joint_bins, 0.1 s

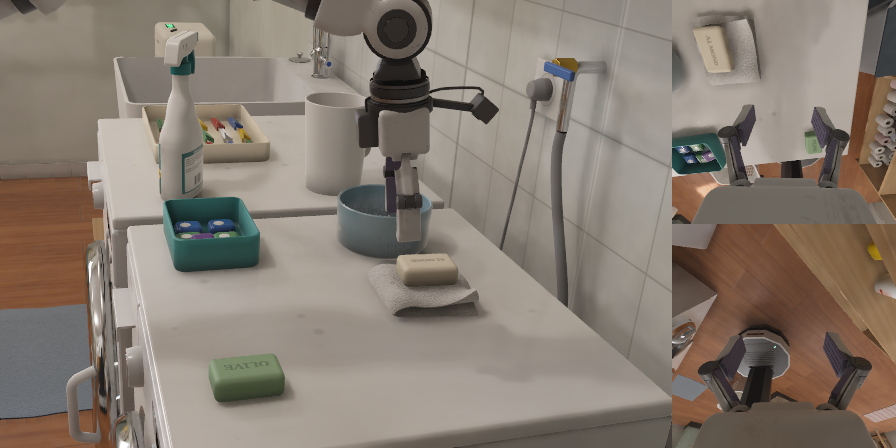R joints 117 0 68 0 -49 0, 679 -247 10, 0 0 -100, 0 -100 0, 96. L joints 131 37 52 -26 -67 12, 620 621 161, 9 7 -99, 55 -83 -1, 72. Torso joints 608. Camera 948 -196 502, -42 83 -37, 88 47 6

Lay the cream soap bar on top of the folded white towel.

128 128 128 128 128 128 255 128 127 129 128 128 129 192 128
